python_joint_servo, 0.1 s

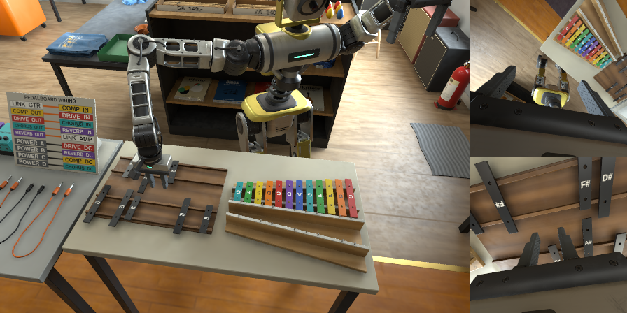R joints 57 108 -82 101 -84 64 21, 250 -562 86, 1 0 -100, -47 -88 -1, 32. L joints 146 21 -106 68 -42 115 -129, 384 122 537, 0 0 -100, 0 -100 0, 110. Torso joints 442. Base. Camera 944 -542 852, -67 24 -70, 34 94 0
right.servo_j([0.992, 1.878, -1.437, 1.766, -1.473, 1.123, 0.371])
right.gripper.move(0.032)
left.servo_j([2.557, 0.362, -1.842, 1.181, -0.739, 2.006, -2.260])
left.gripper.move(0.110)
torso.move(0.442)
base.move(0.000, 0.000, 0.000)

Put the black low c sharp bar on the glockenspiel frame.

right.servo_j([0.981, 1.891, -1.467, 1.596, -1.391, 1.109, 0.175])
